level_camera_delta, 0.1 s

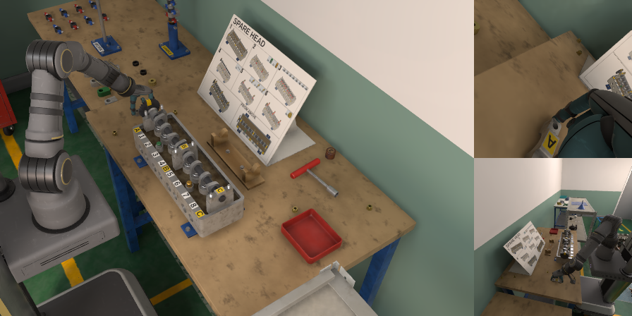R -291 1084 1287, 0 100 0, 84 0 55, 45, tips 13 0 105, 13 79 107, 5 37 56. Base. Camera 1101, 1 72 70, 100 -2 0

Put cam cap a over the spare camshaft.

R500500500500500500484t501518500i501484501m500500498 B500500500
